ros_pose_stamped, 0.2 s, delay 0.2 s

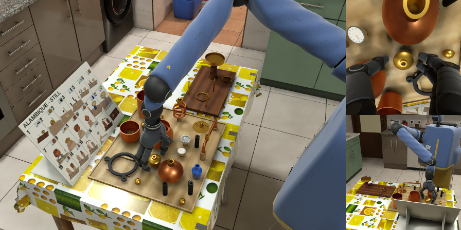R 630 229 32, 0 0 -100, -6 100 0, 73, tips 0 -49 177, 15 47 178, -15 47 178. Base. Camera -27 792 1046, 52 -53 -67, -71 -71 0
pose: {position: {x: 0.6304, y: 0.2290, z: 0.0317}, orientation: {x: 0.029, y: -1.000, z: -0.002, w: 0.000}}
gripper: {position: 0.0732}
thumb: {thumb_x: 0.0000, thumb_y: -0.0488, thumb_z: 0.1770}
index: {index_x: 0.0152, index_y: 0.0469, index_z: 0.1781}
middle: {middle_x: -0.0152, middle_y: 0.0469, middle_z: 0.1781}
base: {forward: 0.0000, left: 0.0000, turn_left: 0.000}

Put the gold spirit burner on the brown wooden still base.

pose: {position: {x: 0.6304, y: 0.2291, z: 0.0318}, orientation: {x: 0.029, y: -1.000, z: -0.002, w: 0.000}}
gripper: {position: 0.0579}
thumb: {thumb_x: 0.0000, thumb_y: -0.0403, thumb_z: 0.1771}
index: {index_x: 0.0152, index_y: 0.0387, index_z: 0.1782}
middle: {middle_x: -0.0152, middle_y: 0.0387, middle_z: 0.1782}
